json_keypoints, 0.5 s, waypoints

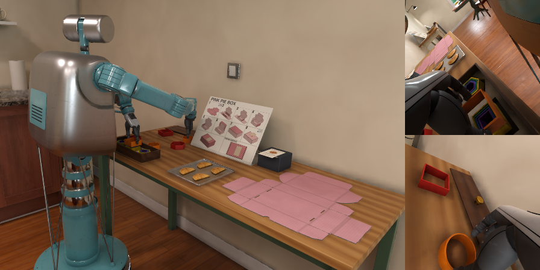R 635 -84 48, 0 0 -100, 76 65 0, 41, tips 15 8 125, 15 85 125, 7 44 74. L 282 -45 67, 0 0 -100, 0 100 0, 37, tips 16 -12 124, 15 -83 125, 6 -45 62. Base. Camera -602 -1400 562, 69 67 -28, 71 -71 4
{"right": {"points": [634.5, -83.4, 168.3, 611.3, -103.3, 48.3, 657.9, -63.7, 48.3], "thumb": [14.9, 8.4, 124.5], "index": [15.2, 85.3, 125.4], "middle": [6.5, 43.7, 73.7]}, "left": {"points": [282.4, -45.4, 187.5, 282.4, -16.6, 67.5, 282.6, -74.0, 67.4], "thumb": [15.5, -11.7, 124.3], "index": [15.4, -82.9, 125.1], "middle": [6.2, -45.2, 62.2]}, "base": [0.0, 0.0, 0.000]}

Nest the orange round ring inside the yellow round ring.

{"right": {"points": [634.5, -81.5, 160.1, 605.6, -106.1, 40.0, 663.6, -57.0, 40.1], "thumb": [14.8, -1.6, 124.5], "index": [15.2, 95.3, 125.4], "middle": [6.5, 43.5, 73.5]}, "left": {"points": [283.2, -43.0, 178.6, 283.2, -22.0, 58.6, 283.4, -63.9, 58.6], "thumb": [16.3, -28.0, 122.4], "index": [16.6, -66.8, 123.4], "middle": [6.2, -44.8, 63.0]}, "base": [0.0, -0.2, 0.000]}
